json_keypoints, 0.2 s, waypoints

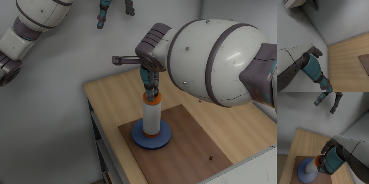R 661 81 223, 0 -2 -100, 74 67 -1, 45, tips 22 25 153, 30 91 154, 6 91 155. L 761 347 342, 0 0 -100, -100 0 0, 119, tips 21 13 152, 30 -130 154, 6 -130 154. Camera 192 -350 767, 52 54 -66, 71 -70 -2
{"right": {"points": [660.0, 83.1, 342.9, 636.2, 59.4, 223.1, 685.0, 103.1, 222.7], "thumb": [21.7, 24.9, 153.1], "index": [30.0, 90.6, 154.1], "middle": [5.6, 91.1, 154.7]}, "left": {"points": [761.4, 346.7, 461.6, 692.0, 346.6, 341.5, 831.0, 346.7, 341.7], "thumb": [21.3, 13.5, 151.9], "index": [30.0, -129.6, 153.6], "middle": [5.8, -130.1, 154.5]}}

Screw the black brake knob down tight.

{"right": {"points": [660.8, 81.0, 342.3, 642.4, 53.6, 222.4, 678.4, 108.3, 222.2], "thumb": [21.6, 24.6, 153.3], "index": [30.0, 90.6, 154.0], "middle": [5.6, 91.0, 154.7]}, "left": {"points": [761.7, 346.8, 461.1, 692.2, 346.8, 341.1, 831.2, 346.7, 341.1]}}
